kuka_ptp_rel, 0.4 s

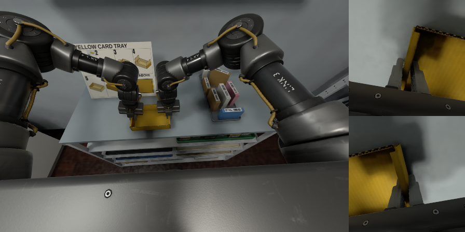R joints 97 -5 -119 92 -60 6 6, 467 8 17, 1 0 -100, 2 -100 0, 9. L joints 100 16 -124 110 -70 -1 2, 461 209 25, 0 22 -98, 2 -98 -22, 16. Torso joints 739. Base. Head -3 58. Camera 115 -4 581, 53 -3 -85, -5 -100 0

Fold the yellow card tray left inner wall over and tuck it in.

R: PTP_REL {A1 0.06, A2 0.06, A3 0.06, A4 0.36, A5 -0.03, A6 -0.21, A7 0.25}
R: GRIP(0.2)
L: PTP_REL {A1 0.62, A2 1.92, A3 0.83, A4 1.61, A5 0.99, A6 -0.12, A7 -0.46}
L: GRIP(30.6)
